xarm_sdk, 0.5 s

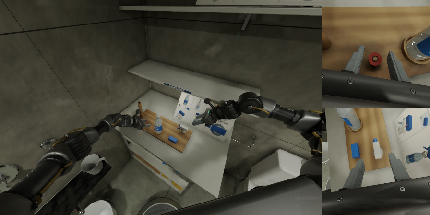R 512 -317 1061, 43 44 -79, 72 -70 0, 50. L 679 -8 899, 32 -67 -67, -90 -43 0, 47. Base. Head -11 44. Camera 131 -17 1590, 71 -14 -69, -19 -98 0
right.set_servo_cartesian([512.2, -317.1, 1060.9, 179.8, -38.3, 46.1])
right.set_gripper_position(383)
left.set_servo_cartesian([679.0, -7.7, 898.6, 179.7, -47.9, -64.2])
left.set_gripper_position(360)
base.move(0.0, 0.0, 0.0)
head.move(-11.2, 44.0)

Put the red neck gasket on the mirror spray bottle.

right.set_servo_cartesian([512.0, -316.8, 1061.1, 179.8, -38.2, 46.1])
left.set_servo_cartesian([678.1, -7.0, 898.8, 179.7, -47.9, -63.7])
left.set_gripper_position(242)
base.move(0.1, 0.0, 0.0)
head.move(-11.1, 43.9)
